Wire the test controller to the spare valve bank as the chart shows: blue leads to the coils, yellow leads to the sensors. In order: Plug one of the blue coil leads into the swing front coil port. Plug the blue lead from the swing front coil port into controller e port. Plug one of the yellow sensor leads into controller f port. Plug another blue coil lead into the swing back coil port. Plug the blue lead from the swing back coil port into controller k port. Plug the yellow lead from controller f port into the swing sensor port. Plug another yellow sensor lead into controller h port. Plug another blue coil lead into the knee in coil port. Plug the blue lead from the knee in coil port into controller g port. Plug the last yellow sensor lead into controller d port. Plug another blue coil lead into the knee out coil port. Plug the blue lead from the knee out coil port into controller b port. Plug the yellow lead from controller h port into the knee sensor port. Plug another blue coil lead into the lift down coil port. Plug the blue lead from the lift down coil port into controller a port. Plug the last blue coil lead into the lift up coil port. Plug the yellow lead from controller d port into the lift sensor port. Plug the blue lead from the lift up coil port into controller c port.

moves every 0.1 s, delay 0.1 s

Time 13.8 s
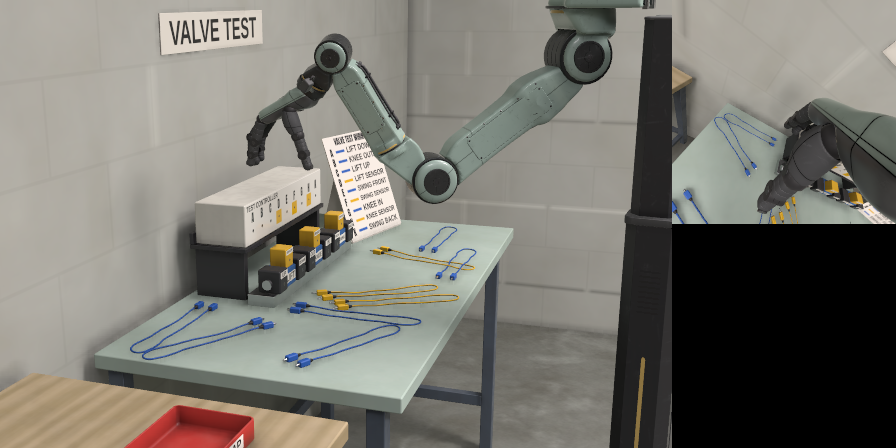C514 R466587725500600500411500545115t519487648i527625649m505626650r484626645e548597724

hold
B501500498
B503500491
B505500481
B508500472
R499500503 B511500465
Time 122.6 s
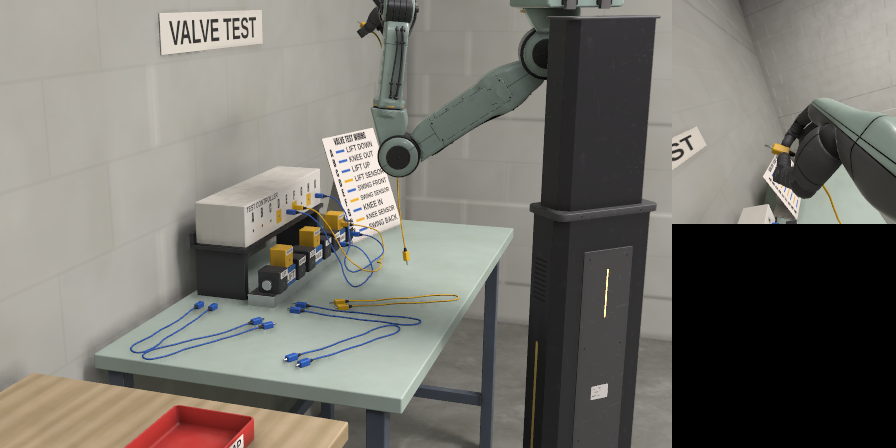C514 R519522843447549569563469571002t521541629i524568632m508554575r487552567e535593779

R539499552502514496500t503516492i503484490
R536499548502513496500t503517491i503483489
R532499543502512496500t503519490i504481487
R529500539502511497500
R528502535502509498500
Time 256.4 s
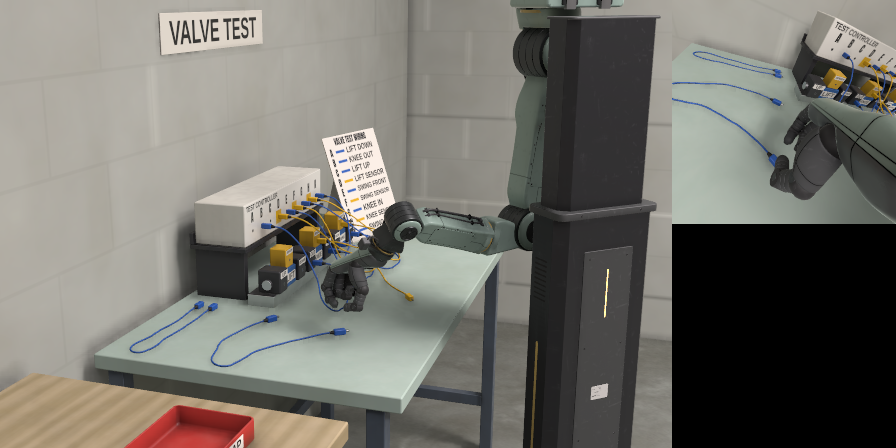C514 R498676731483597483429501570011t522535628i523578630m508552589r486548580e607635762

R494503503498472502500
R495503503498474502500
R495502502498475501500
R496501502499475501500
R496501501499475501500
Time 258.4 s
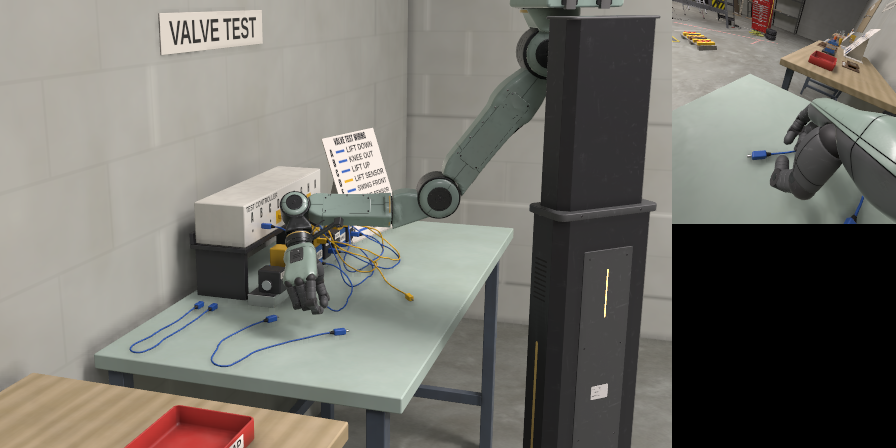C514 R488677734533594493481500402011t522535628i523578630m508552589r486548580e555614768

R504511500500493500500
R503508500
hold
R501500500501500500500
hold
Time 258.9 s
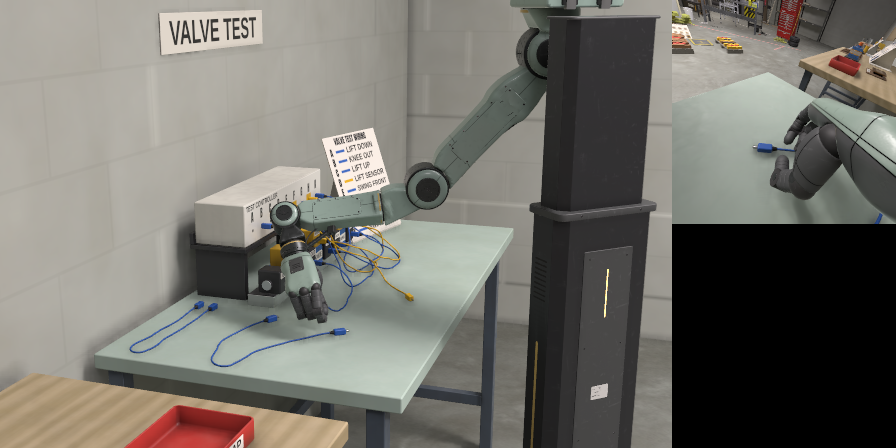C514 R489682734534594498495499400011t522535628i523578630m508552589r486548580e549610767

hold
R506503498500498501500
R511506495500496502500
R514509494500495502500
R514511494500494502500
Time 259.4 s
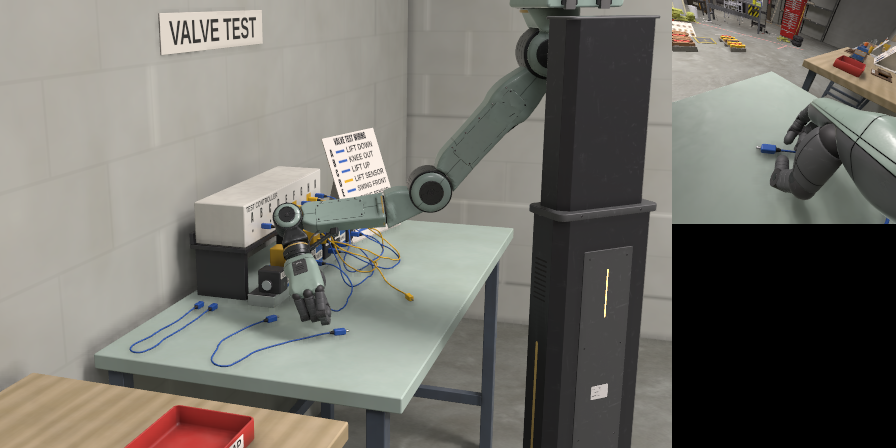C514 R491683733533594500498500400011t522535628i523578630m508552589r486548580e552612766

R511512495
R506513497500498500500
R502512499
R501509500
R501506500
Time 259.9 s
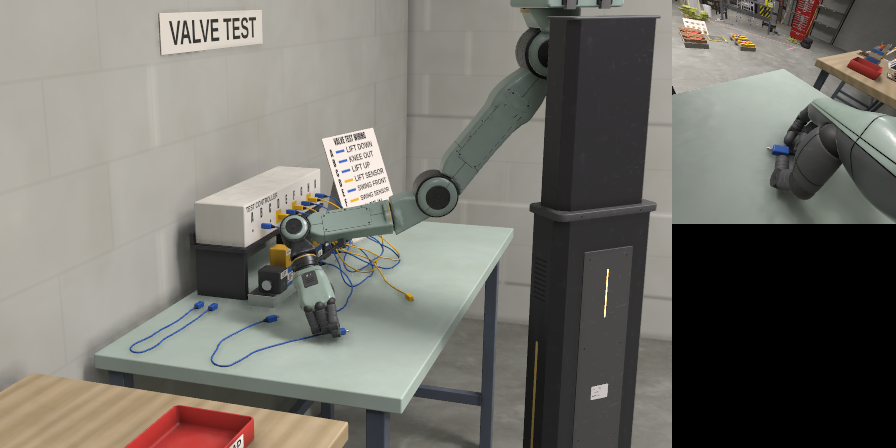C514 R496690731532595502505500400011t522535628i523578630m508552589r486548580e554614764

R501503500500500501500
Rt499500501i500500501
hold
hold
Rt499503501i500497501
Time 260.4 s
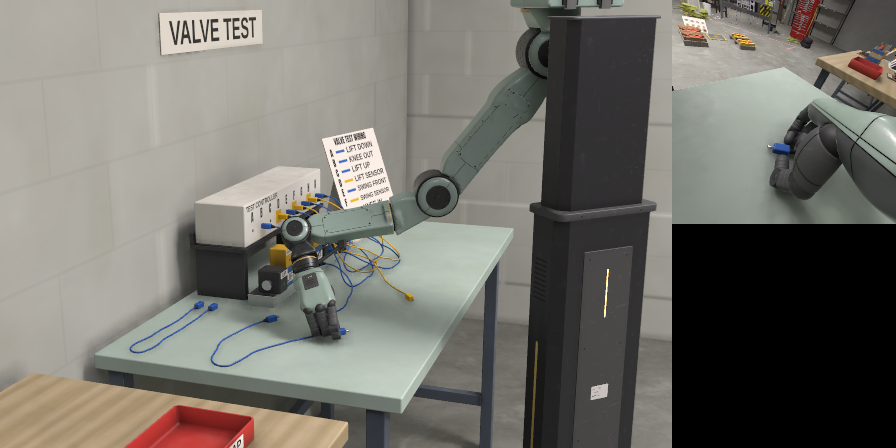C514 R496691731530595502505500400011t523535628i523577630m508552589r486548580e554614764

Rt499504501i500496501
Ri500495500
Rt500503500i501495500
Ri501495500
Ri500495500
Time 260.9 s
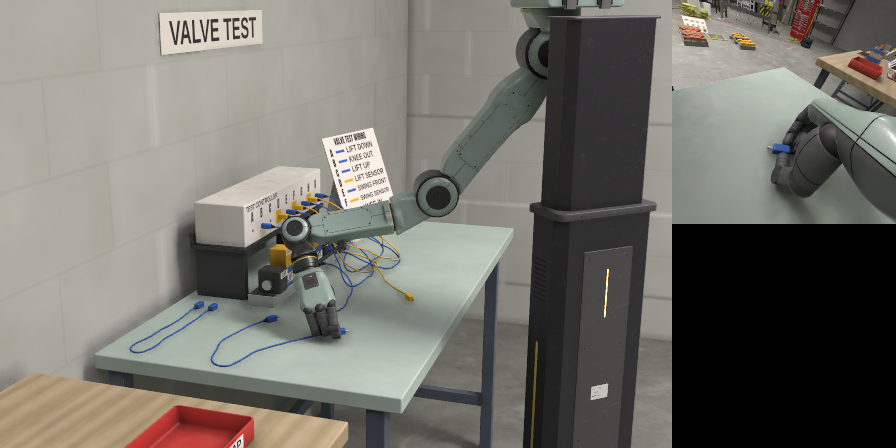C514 R496691731530595502505500400004t523539628i524571630m508552589r486548580e555614764

Ri500498499
Rt500507496i501492495m500500497r500501497
Rt501514493i503487492m500499496r500500496
Rt501516492i503485491m500500496
Rt501517493i503484492m500500496r500500497
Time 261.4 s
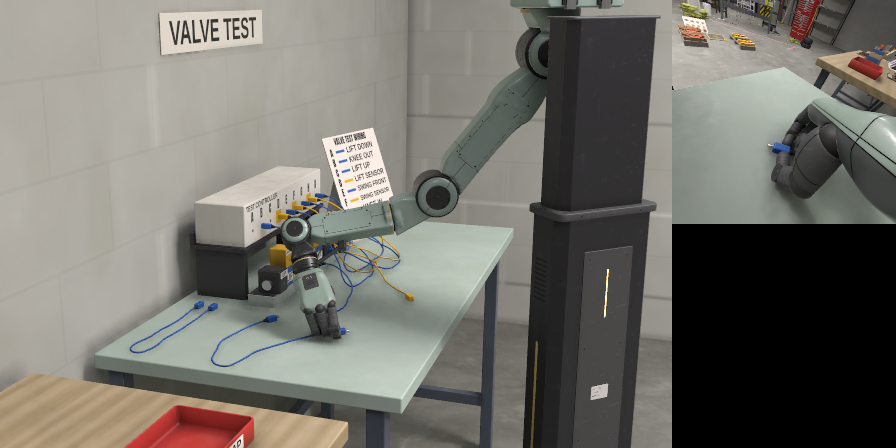C514 R496691731530595502505500400001t523540627i525569629m508552586r486548577e554614764

Rm500500496r500500497
Ri501483491m500500496r500500497
Rt502517492m500500496r500501497
Ri502483490m500500496r500501497
hold
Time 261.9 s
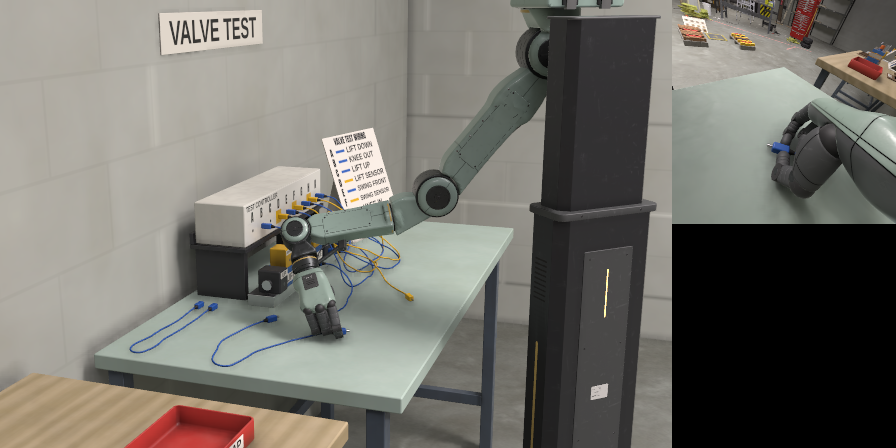C514 R496691731530595502505500400000t524541628i527568630m508552580r486549572e554614764

Rm500501497r500501497
R500497501500501499500
R499488501500502499500
R496474502499508497500t502515493i502485491m500501499r500502498
R493463503499516494500t502512494i501487492
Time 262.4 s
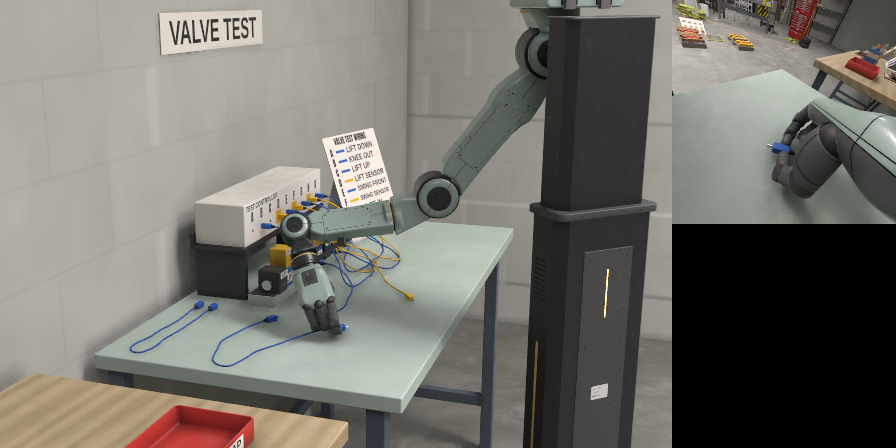C514 R496687731532595501502500400001t523541628i526569631m508553576r486550568e555615764

R490459505498522493500t502514493i503486492
R488459506497526491500t502516492i503484490
R486461507496528490500t502517491i503483489
R486464507495529491500t502519491i503481489
R487465507494529492500
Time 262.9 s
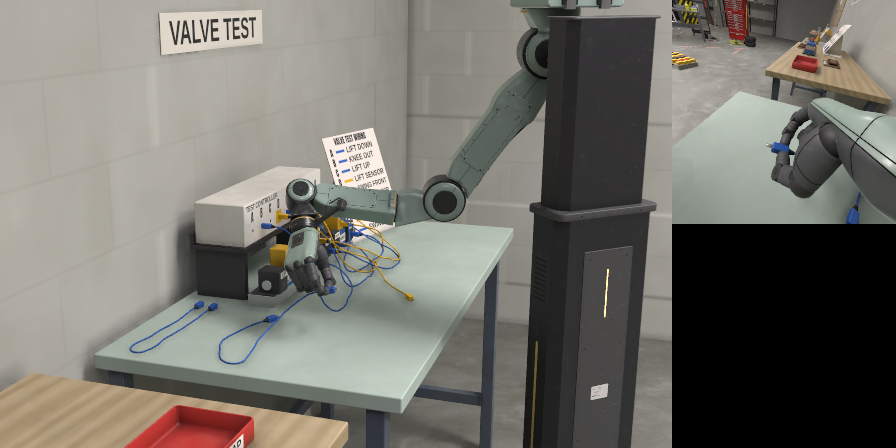C514 R489665733541589479457498410001t524541628i528568631m508554576r486552567e560618770

R487465507493529492500
R487464507492529493500
R487465507491529494500
R486464507490529495500
R487462507490529496500
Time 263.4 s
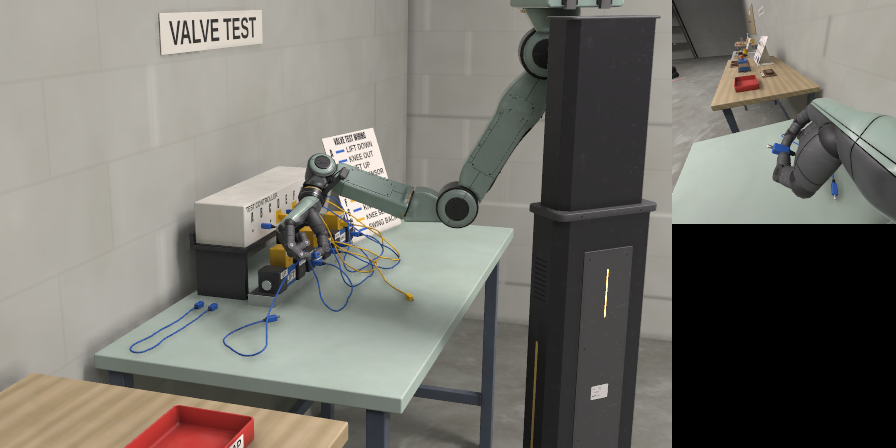C514 R482645736530578446415496447001t522541628i525568631m508554576r486552567e569623774

R488461507490528497500
R487460506490528498500
R487459505490528499500
R487459505490528500500
R487459505491528501500t504519490
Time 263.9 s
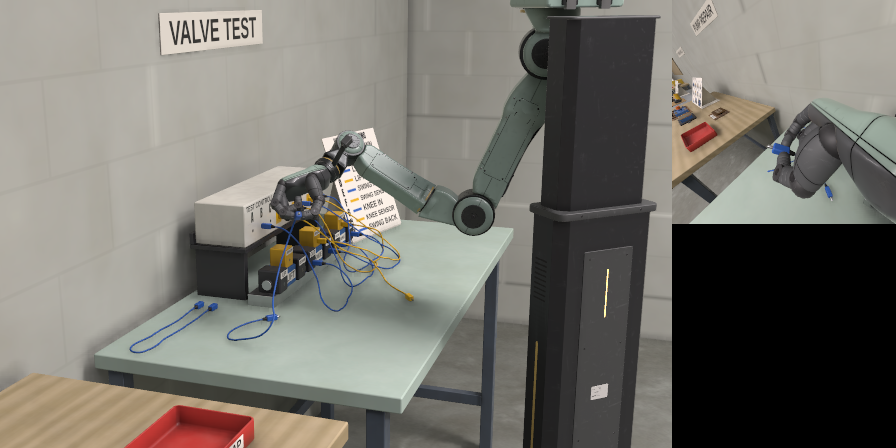C514 R473622739497565424400495500001t522541628i525568631m508554575r486552567e579628773

R487459506491528503500
R487460505491527504500
R487461505492527504500
R487462504493526505500
R488465504493525506500
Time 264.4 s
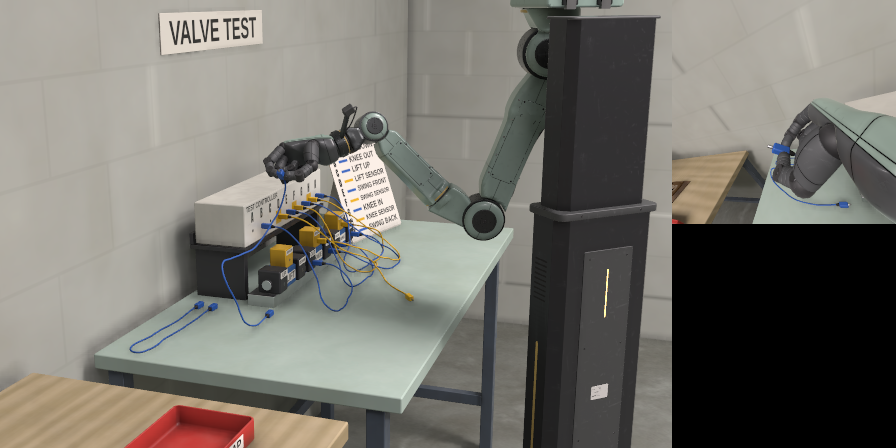C514 R464599742454551428414494551001t522541628i525568631m508554575r486552567e584630769

R488468504494524506500
R489470503495523506500
R489472502496523506500
R488473503497523506500
R488474503498523506500
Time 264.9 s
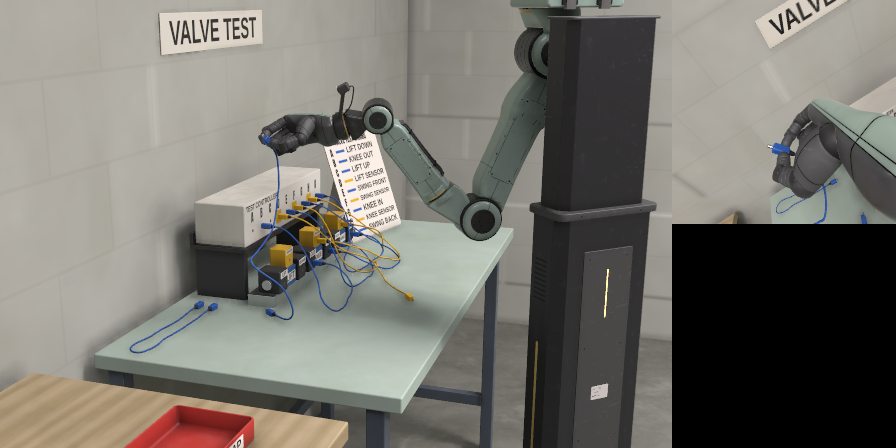C514 R456581745421538451445493583001t522541628i525568631m508554575r486552567e579628761

R488475502498523507500
R488475502498523507500t505519491
R488474502499524507500
R487472503500525508500
R486470503501527508500
